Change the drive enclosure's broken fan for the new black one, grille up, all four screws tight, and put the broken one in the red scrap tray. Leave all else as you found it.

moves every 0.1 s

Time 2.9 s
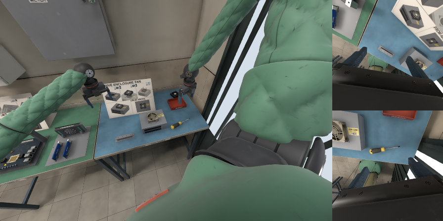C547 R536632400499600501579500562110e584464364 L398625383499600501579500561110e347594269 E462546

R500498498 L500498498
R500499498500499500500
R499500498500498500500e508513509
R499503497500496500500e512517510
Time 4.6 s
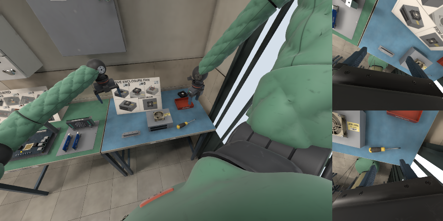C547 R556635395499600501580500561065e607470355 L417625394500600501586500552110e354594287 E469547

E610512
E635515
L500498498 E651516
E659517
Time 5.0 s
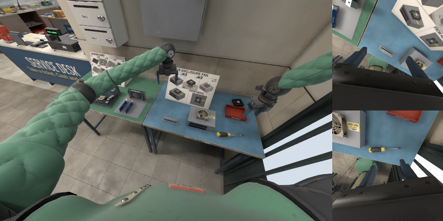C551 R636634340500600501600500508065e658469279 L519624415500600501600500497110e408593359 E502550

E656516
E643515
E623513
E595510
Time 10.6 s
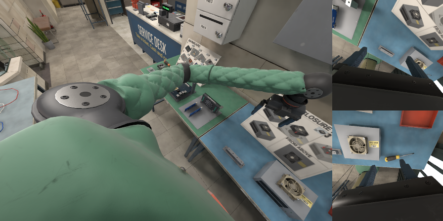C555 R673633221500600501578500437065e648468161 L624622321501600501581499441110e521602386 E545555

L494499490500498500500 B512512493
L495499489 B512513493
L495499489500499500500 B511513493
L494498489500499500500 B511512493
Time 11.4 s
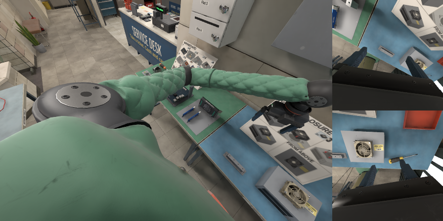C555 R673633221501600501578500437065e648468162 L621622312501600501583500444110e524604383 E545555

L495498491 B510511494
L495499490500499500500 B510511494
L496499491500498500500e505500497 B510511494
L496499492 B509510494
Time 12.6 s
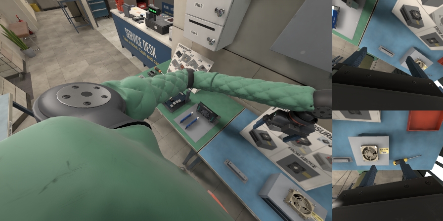C555 R673633221501600501578500437065e648467162 L618622302501600501585500448110e528606380 E545555

L497499495 B505506497
L497498494 B506506497
L497498495 B506505497
L497499496499499499500 B504505497
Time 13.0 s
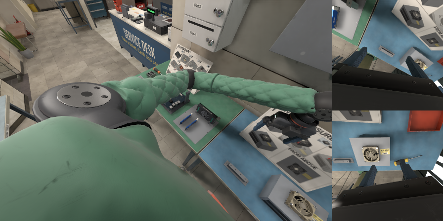C555 R673633221500600501578500437065e647468162 L617622300501600501586500449110e529607379 E545555

L497499496 B504505497
L497498496 B504504498
L497498497 B503503498
L498499497 B502503498
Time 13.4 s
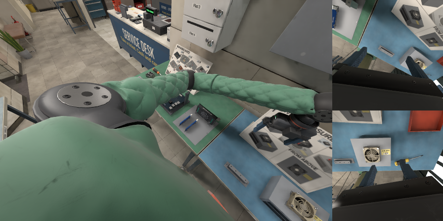C555 R673633220501600501578500437065e648467162 L617622298501600501586499450110e529608379 E545555

L498499497 B502502499
B502502499
hold
L498499500
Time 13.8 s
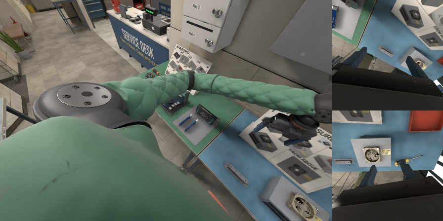C555 R673633221500600501578500437065e647468162 L617623298501600501586499450110e529608379 E545555

L498498499
hold
hold
hold
hold
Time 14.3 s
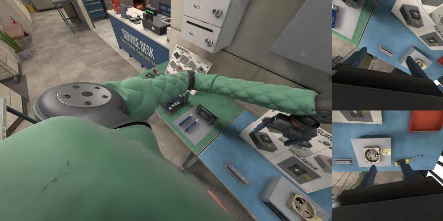C555 R673633221500600501578500437065e647467162 L617622298501600501586499450110e529608379 E545555

E496500
E480499
E453497
E421495
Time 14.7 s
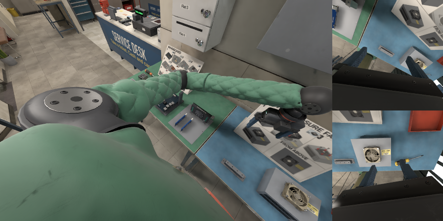C555 R674633239500600501584500446065e654468178 L609622310501600501591499459110e513608381 E539555

E390493
E365492
E349491
E341490
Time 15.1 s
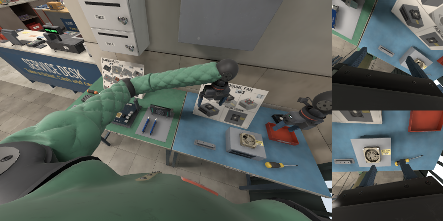C553 R643634330500600501600500500065e660468268 L551623355501600501599499515110e432608363 E506553

E343490
E355491
E375493
E403494
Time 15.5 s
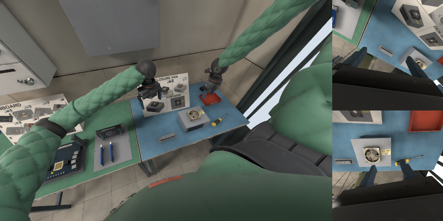C551 R562634393499600501582500557065e611469351 L472624361500600501573499568110e370609300 E471551

E436496
hold
hold
hold
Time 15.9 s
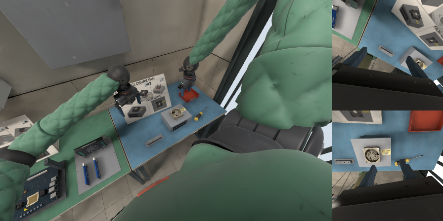C550 R535634401499600501572500569065e590469368 L452624354500600501561499579110e361609277 E462550

hold
hold
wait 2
R501499498500499500500e508512506
R502500498500498500500e515516506
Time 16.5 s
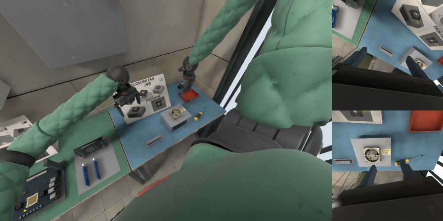C550 R535635401499600500571500570065e591469368 L452624354500600501561499580110e361609277 E462550

R503502498500496500500e518519507
R505503498500494500500e517519508
R507506498500492500500
R508507498501490500500
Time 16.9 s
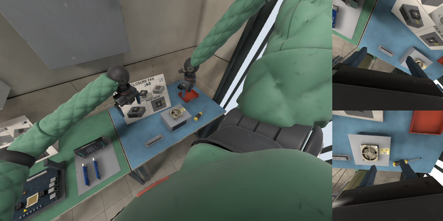C550 R537637400499600500564501577065e598474368 L451624354499600501561499580110e360609277 E462550

R509509498501488500500
R511510498500486500500
R513511498500485500500
R513511498500485500500
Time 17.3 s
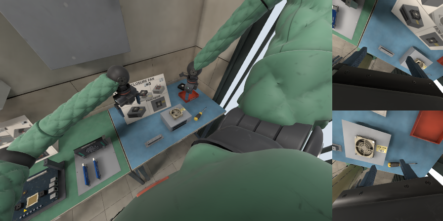C550 R543642400499600500547501588065e603479369 L451624354500600501561499580110e360609277 E462550

R513511498501485499500
R513512498501485499500
R511511497500485500500e506517507
R511511497500485500500
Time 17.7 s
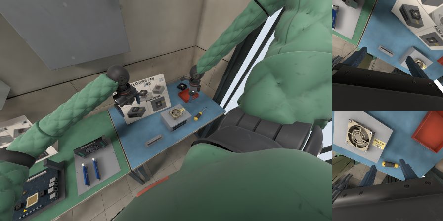C550 R548648400499600500525500597065e606483370 L451624354500600501561499580110e360609277 E462550

R512511497500485500500
R513511498500485500500
R513511498501485500500
R513511498501485500500e504515507
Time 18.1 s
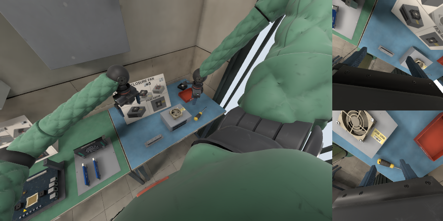C550 R554653400499600500503500600065e610488371 L451624354499600501561499580110e360609277 E462550

R512511498500485500500
R512511498500485500500
R513511498500485499500
R514512498501485499500e504516507
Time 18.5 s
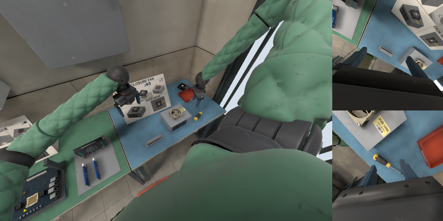C550 R559659400499600500480500598065e612492372 L451624354500600501561499580110e360609277 E462550

R513511498501485500500
R512512498500485500500
R512511498500485500500
R513512498500485500500e503515506
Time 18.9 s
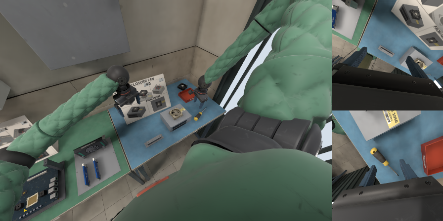C550 R565665400499600499459500591065e614496373 L451624354500600501561499580110e360609276 E462550

R513512497501485500500
R512511498501485500500
R512510498500485500500
R512510498500486500500
